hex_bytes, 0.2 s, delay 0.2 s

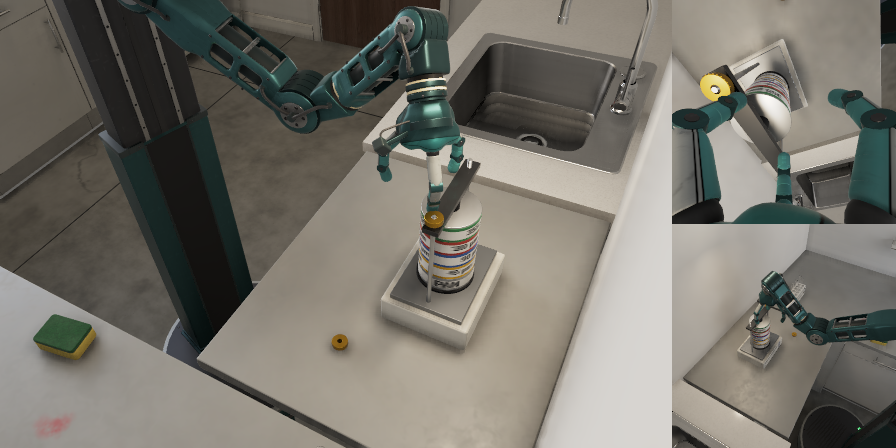R 102 647 736, 0 100 0, -12 0 99, 108, tips 0 -57 153, 56 32 153, -56 33 153. Base. Camera 932, -5 71 71, 100 7 0

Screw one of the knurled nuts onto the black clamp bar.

7EB7717FF8008008003798007D77FC800800800800800800800800800
